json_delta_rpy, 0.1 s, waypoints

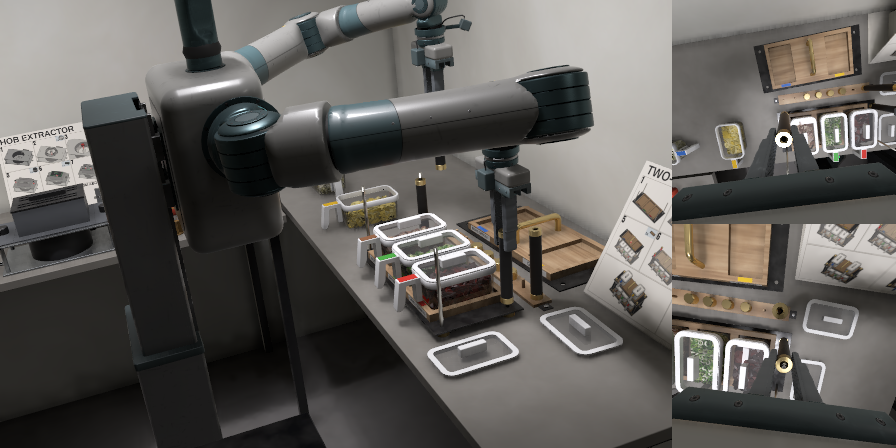R 562 -102 168, 1 0 -100, 0 -100 0, 26. L 610 282 339, 0 0 -100, 0 -100 0, 26. Base. Camera -117 -1295 820, 25 89 -39, 94 -32 -12

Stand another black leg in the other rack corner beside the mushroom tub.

{"right": {"position": {"x": 0.0, "y": 0.0, "z": -10.0}, "rotation": {"roll": -0.3, "pitch": 0.1, "yaw": 0.0}, "grip": 0.33}, "left": {"position": {"x": -63.2, "y": 0.5, "z": 40.0}, "rotation": {"roll": -0.1, "pitch": 0.1, "yaw": 0.0}, "grip": 0.00}, "base": {"forward": 0.4, "left": 0.2, "turn_left": 0.0}}
